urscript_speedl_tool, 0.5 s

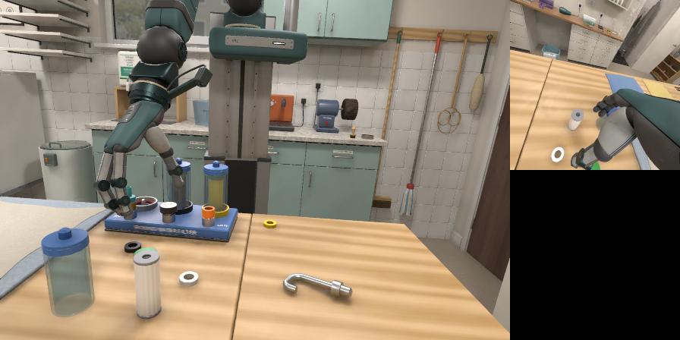R -147 162 435, 31 95 -3, -58 17 -80, 83, tips 15 -2 124, 21 95 126, 4 95 125. Base. Camera 325, 1 26 96, 100 -5 0

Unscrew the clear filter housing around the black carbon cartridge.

speedl(in_tool([-0.113, -0.142, -0.075, 0.15, 0.82, 1.67]), a=5)
rq_move(37)
set_thumb([0.000, 0.000, 0.000])
set_index([0.000, 0.000, 0.000])
set_middle([0.000, 0.000, 0.000])
set_base([0.000, 0.000, 0.000])
